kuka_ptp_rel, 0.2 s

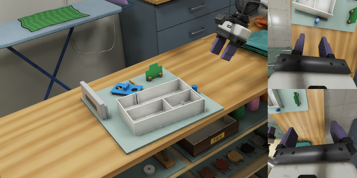R joints 112 28 -100 80 -72 84 51, 607 -123 295, 12 12 -99, 1 -99 -12, 94. L joints 71 52 -68 119 55 -82 -120, 545 220 150, 55 -9 -83, -9 -100 5, 42. Torso joints 330. Base. Camera 1254 909 640, -40 -75 -53, -84 53 -11

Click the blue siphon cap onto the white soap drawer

L: PTP_REL {A1 -3.19, A2 -2.91, A3 -1.93, A4 -3.76, A5 -10.53, A6 6.59, A7 0.15}
